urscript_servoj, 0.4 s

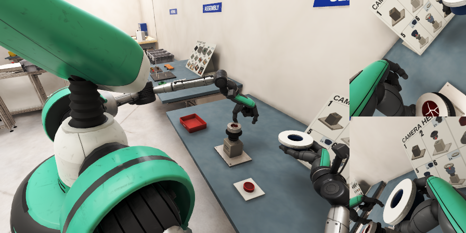R joints 21 48 -7 104 97 -37 42, 581 -205 186, 19 97 -18, 98 -20 -8, 68, tips 17 13 125, 25 89 126, 4 103 125, -12 103 122, -28 101 104. L joints 90 24 -74 75 71 -64 14, 639 15 157, -1 -1 -100, -80 59 1, 36, tips 9 -14 123, 15 -87 125, 6 -43 74, -10 -40 66, -22 -40 59. Torso joints 219. Base. Camera 18 -399 596, 48 73 -49, 81 -58 -8
servoj([0.3585, 0.8292, -0.1144, 1.8068, 1.6871, -0.6489, 0.7365]) # right
rq_move(74) # right
set_thumb([0.017, 0.013, 0.125]) # right
set_index([0.025, 0.089, 0.126]) # right
set_middle([0.004, 0.103, 0.125]) # right
set_ring([-0.012, 0.103, 0.122]) # right
set_little([-0.028, 0.101, 0.104]) # right
servoj([1.5787, 0.4250, -1.2920, 1.3166, 1.2469, -1.1182, 0.2437]) # left
rq_move(159) # left
set_thumb([0.009, -0.014, 0.123]) # left
set_index([0.015, -0.087, 0.125]) # left
set_middle([0.006, -0.043, 0.074]) # left
set_ring([-0.010, -0.040, 0.066]) # left
set_little([-0.022, -0.040, 0.059]) # left
set_torso([0.219])
set_base([0.000, 0.000, 0.0000])

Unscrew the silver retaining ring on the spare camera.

servoj([0.3598, 0.8296, -0.1151, 1.8065, 1.6865, -0.6489, 0.7373]) # right
rq_move(114) # right
set_thumb([0.022, 0.043, 0.118]) # right
set_index([0.023, 0.065, 0.125]) # right
set_little([-0.028, 0.102, 0.104]) # right
servoj([1.5328, 0.5509, -1.2624, 1.5271, 1.3007, -1.1356, 0.1846]) # left
rq_move(125) # left
set_thumb([0.016, -0.001, 0.124]) # left
set_middle([0.006, -0.043, 0.073]) # left
set_little([-0.021, -0.040, 0.059]) # left
set_base([0.000, 0.000, 0.0001])
